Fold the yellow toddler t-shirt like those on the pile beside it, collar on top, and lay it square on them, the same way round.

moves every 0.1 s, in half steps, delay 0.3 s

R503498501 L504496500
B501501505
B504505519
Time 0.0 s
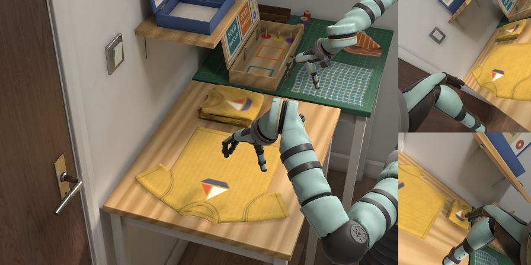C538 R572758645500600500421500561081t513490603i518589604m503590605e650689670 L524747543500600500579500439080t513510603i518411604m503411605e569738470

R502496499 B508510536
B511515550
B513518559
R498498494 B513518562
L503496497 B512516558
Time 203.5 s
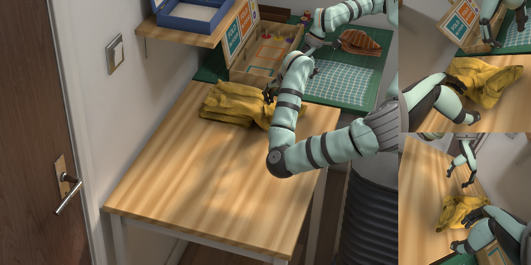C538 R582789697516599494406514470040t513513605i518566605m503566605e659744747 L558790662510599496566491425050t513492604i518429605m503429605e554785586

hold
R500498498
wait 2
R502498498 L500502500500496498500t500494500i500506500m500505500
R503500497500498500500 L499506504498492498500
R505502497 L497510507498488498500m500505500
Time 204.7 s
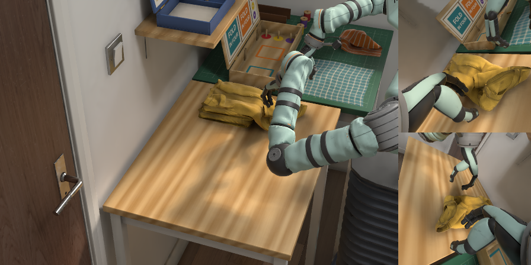C538 R583790697517598493407514467040t513513605i518566605m503566605e659745747 L557795665513599495575486435036t513485604i518437605m503436605e554784588

R507506496498494498500 L495522505497486497500t500498500i500501500m500501500
R507508496500494498500 L497524503497488497500t500493499i500505500m500503500
R509508494500492498500 L498524502497488497500t500505501i500497501m500499501
R509508494498492498500 L498524502497490497500e514514507
R507506496498494498500 L498524500498494498500
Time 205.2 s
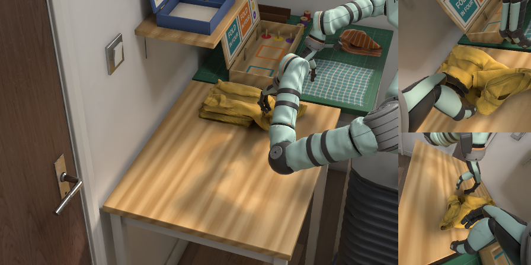C538 R585793697518598493409514462040t513513605i518566605m503566605e660746748 L555802667518598493582482446026t513479603i518441605m503439605e556786590

R505506497 L500522498500496500500
R505504495500498500500 L502518498
R505502495500496500500 L502516498
R503502497 L502514498
L502510498500500500500
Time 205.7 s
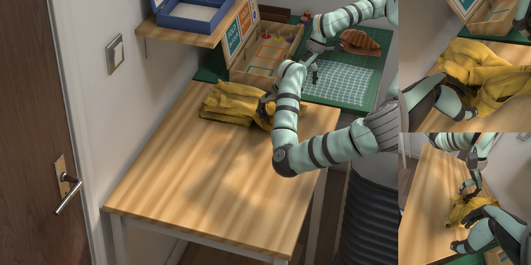C538 R586796696519598493411514457040t513513605i518566605m503566605e661748748 L555808668519598493584480450033t513484604i518438605m503437606e559789590

R502498498 L502504498
hold
hold
L503498495t500497500i500503500m500503500
Lt500495500i500505500m500506500
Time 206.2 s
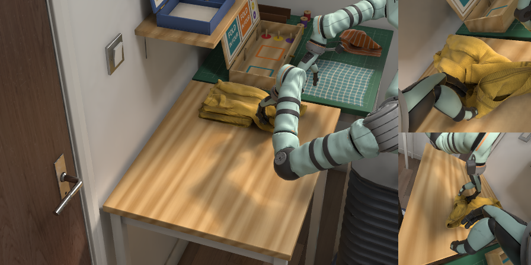C538 R586796696519598493411514456040t513513605i518566605m503566605e661748748 L555811668519598493584480450034t513484604i518438605m503437606e560790590

L503500497i500505500
L505500497t500496500i500505500m500506500
Lt500496500i500505500m500506500
L503498497i500505500m500506500
L505500497t500496500i500506500m500506500
Li500506500m500506500
